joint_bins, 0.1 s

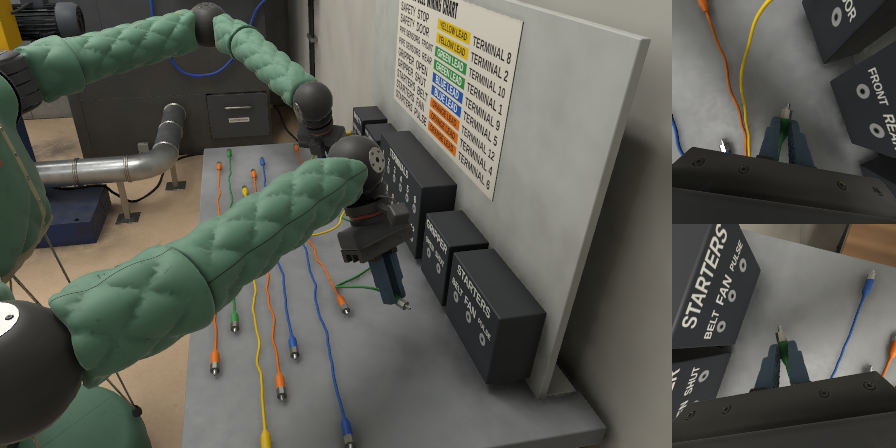R joints 89 49 -87 100 -116 98 -78, 860 -330 95, 26 -35 -90, -80 -60 0, 13. L joints 100 44 -106 106 -106 94 -53, 802 257 58, 19 39 -90, 90 -43 0, 13. Torso joints 581. Base. Camera 716 -966 600, 7 86 -51, 100 -9 0

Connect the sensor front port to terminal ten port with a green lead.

128 124 128 130 129 125 120 1 129 129 129 130 126 125 117 0 128 128 128 128
